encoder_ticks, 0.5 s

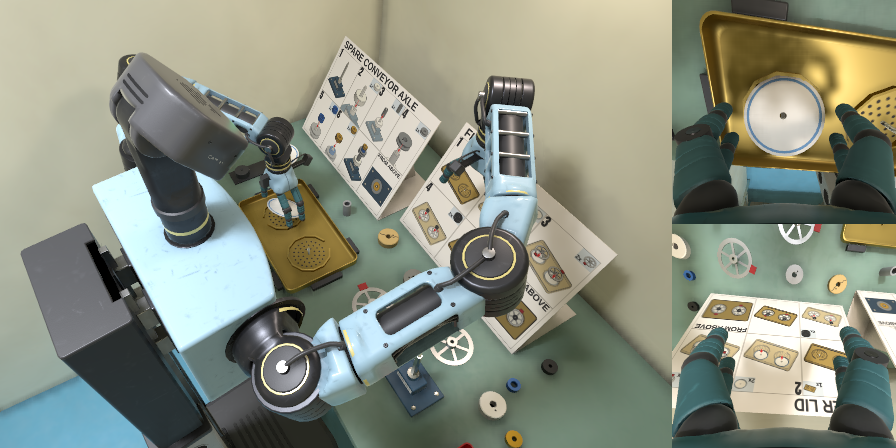R joints 107 17 -94 62 -76 98 136, 562 -94 282, 0 0 -100, 0 100 0, 112, tips 19 -66 131, 19 66 131, -19 66 131, -19 -66 131. L joints 83 80 -107 131 -105 74 -37, 336 285 44, -2 -1 -100, 1 -100 1, 106, tips 19 61 131, 19 -61 131, -19 -60 131, -19 61 131. Torso joints 750. Base. Camera -19 -445 967, 36 51 -78, 82 -58 0
3261,2242,981,2755,1178,3167,3591,112,19,-66,131,19,66,131,-19,66,131,-19,-66,131,2994,2957,835,3534,848,2887,1632,106,19,61,131,19,-61,131,-19,-60,131,-19,61,131,750,0,0,2048

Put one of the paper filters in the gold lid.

3261,2242,981,2755,1178,3167,3591,112,19,-66,131,19,66,131,-19,66,131,-19,-66,131,2973,2834,856,3311,1095,2976,1599,106,19,61,131,19,-61,131,-19,-61,131,-19,62,131,750,0,0,2048
